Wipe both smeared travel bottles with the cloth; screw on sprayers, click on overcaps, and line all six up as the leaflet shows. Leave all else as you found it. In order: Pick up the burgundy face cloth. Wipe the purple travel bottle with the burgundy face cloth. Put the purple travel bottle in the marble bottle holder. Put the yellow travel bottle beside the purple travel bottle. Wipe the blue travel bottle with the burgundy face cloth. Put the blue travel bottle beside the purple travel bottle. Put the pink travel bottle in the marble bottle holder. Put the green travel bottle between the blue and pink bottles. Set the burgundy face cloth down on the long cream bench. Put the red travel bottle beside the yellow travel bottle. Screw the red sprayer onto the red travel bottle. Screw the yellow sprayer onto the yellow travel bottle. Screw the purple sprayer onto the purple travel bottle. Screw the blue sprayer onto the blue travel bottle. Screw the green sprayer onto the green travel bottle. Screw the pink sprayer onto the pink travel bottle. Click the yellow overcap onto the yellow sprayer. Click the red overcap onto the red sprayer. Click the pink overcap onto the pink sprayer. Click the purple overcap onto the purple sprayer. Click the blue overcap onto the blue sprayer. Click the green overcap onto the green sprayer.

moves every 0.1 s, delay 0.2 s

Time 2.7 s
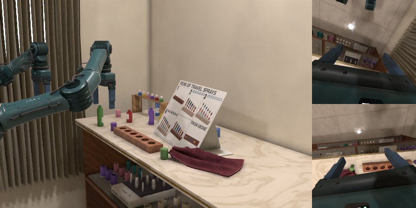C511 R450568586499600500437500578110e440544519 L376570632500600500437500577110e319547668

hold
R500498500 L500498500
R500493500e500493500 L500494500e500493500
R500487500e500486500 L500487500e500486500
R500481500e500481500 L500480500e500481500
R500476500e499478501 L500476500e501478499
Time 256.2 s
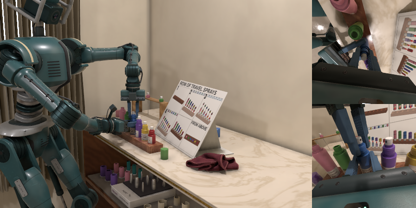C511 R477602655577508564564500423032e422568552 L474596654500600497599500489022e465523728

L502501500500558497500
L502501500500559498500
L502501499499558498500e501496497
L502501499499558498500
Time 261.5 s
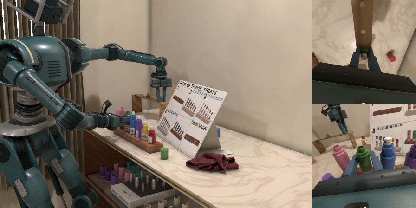C511 R469599667576509564564500423033e423571560 L507593741500600500596500529022e435525759

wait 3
L500481500
L500459500e496492501
R500500499 L500440500e497488500
L499434499500497500500
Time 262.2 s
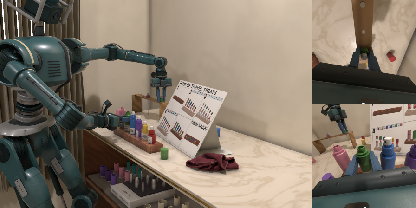C511 R469599667576509564564500423032e423571560 L507591741500600500596500529022e435524759

L496431494500482501500
L491434486500466501500
L483453471499457502500
L476473457499454502500
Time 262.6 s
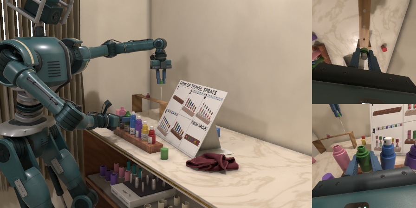C511 R469599667576509564564500423032e423571560 L506564740501600499592500539022e434520759

L472491448499453502500
L470504446499454501500
L469511445499453501500e502495498
L469513445498453502500
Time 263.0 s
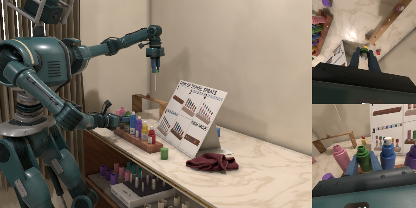C511 R469599667576509564564500423032e423571560 L498550724500600500551499586022e435517759

L470512444498453502500
L470513445498453502500
L470513445498454501500
L468513444498453501500
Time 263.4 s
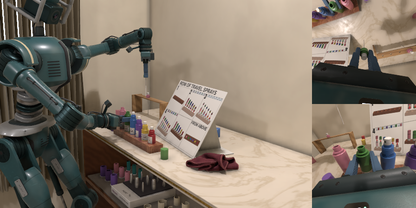C511 R469599667576509564564500423032e423571560 L485555702500600501486499599022e437515757

L469513445499454502500e525483477
L471512448499456502500
L474511454499461501500
L481508468498473501500
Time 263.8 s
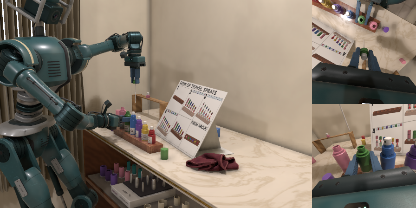C511 R469599667576509564564500423032e423571560 L473560680500600501428500569022e446510749

L490504484499487501500
L497502495499496501500
hold
hold
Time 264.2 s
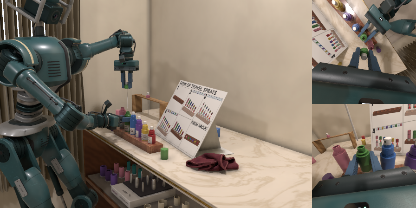C511 R469599667576509564564500423032e423571560 L466562666500600500407500536022e454506740

L500500500
L500501500
L502506499501500500500
L503512497502500500500
L503518497503500501500
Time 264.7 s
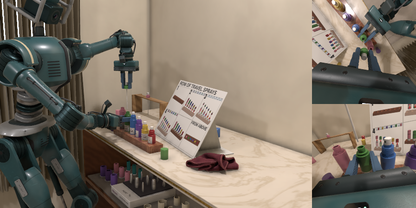C511 R469599667576509564564500423032e423571560 L466563666500600500406500535022e454506740

L501524499
L500533500501500500500e505509498
L500540500e506512496
L500541500e506513497
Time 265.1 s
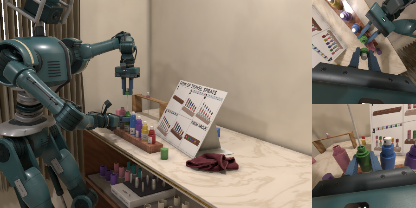C511 R469599667576509564564500423032e423571560 L467572665499600503406498535022e456508738

L500536500
L500522500
hold
hold
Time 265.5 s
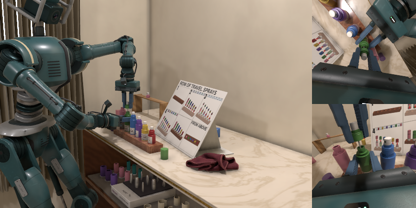C511 R469599667576509564564500423032e423571560 L466588666499600504407498536022e459513736

hold
hold
L500502499
L500505498
L500507499
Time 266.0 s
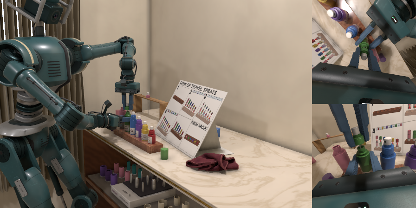C511 R469599667576509564564500423032e423571560 L467588665499600503407498536022e459514736

L500507499
L500507500
L500505500500504500500
L500503500500523500500
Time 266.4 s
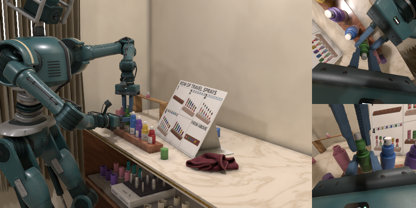C511 R469599667576509564564500423032e423571560 L466591665499600503407498536022e460515735

L500501500500544499500
L500501500500555499500e499498502
L500501501500557499500
L500501501500558498500
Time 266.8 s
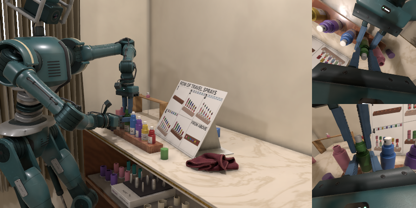C511 R469599667576509564564500423032e423571560 L466592665501600503429498570022e460516735

L501501501500558498500e497498504
L501501501500558499500
L501501501500557499500
L501501501500557499500e497499504
